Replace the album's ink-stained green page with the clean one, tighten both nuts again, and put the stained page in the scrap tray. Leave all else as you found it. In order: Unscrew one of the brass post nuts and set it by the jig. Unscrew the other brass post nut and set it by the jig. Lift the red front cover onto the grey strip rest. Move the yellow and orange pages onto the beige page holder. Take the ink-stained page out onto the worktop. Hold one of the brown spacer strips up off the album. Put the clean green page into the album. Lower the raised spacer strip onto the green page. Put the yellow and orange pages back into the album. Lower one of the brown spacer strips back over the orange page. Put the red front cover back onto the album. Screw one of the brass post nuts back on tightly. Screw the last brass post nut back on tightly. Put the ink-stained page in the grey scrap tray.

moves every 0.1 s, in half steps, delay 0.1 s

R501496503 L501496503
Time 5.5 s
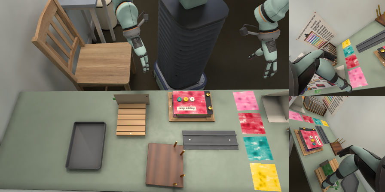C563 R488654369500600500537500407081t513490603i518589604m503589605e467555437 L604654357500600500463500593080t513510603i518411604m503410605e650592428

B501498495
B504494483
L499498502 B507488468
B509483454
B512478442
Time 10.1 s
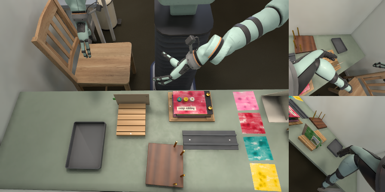C563 R430654390500600500498500400081t513490603i518589604m503589605e437555462 L504637349421530554533446578080t513510603i520411604m506411605e609598382

L489418434553434563500e510526498
L513440421558430557500
L534468416563426548500e507526499
L549500417570426538500e509528500
L561536430576428528500e503524499
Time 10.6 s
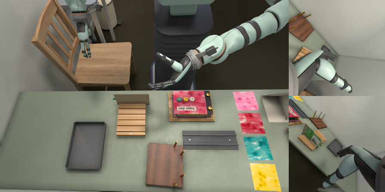C563 R430654390500600500498500400081t513490603i518589604m503589605e437555462 L502616327407465494523426563080t513510603i520411604m506411605e611604382

L570564448578430518500e503524499
L575580469580434510500e504522500
L581594488586436508500e504522500
L589592501589434510500e508518502
L599584513593432512500e512518502
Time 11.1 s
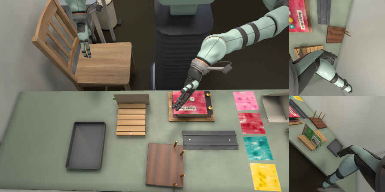C563 R430654391500600500498500400081t513490603i518589604m503589605e436555461 L522636312441487420514401506080t513510603i520411604m506411605e614610382

L598574528595432513500e514518503
L590562544592436514500e514516503
L578546558587442511500e514514503
L565530570582452506500e512514504
L553516572576462505500e510514503
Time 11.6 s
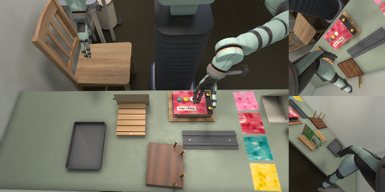C563 R430654390500600500498500400081t513490603i518589604m503589605e437555461 L548658321491558419541428444080t513511603i520411604m506411605e620615383

L544502568568468504500e509512505
L539494563562476503500e509514505
L533486558555482503500e509512505
L528484550547486504500e507512504
L525480542540490505500e504508500
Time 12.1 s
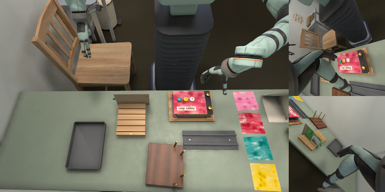C563 R430654391500600500498500400081t513490603i518589604m503589605e436555461 L560660340503594467561472426080t513510603i520411604m506411605e624618384

L523480534534494504500e505506503
L520482526528496503500e502506501
L517484520521498502500e500502500
L512488515515498501500e500504500
L508490511508498502500e500504500
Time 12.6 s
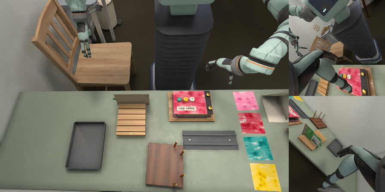C563 R430654391500600500498500400081t513490603i518589604m503589605e436555461 L565656350501600496566497425080t513510603i520411604m506411605e626620385

hold
hold
hold
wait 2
L503496504
L504494505
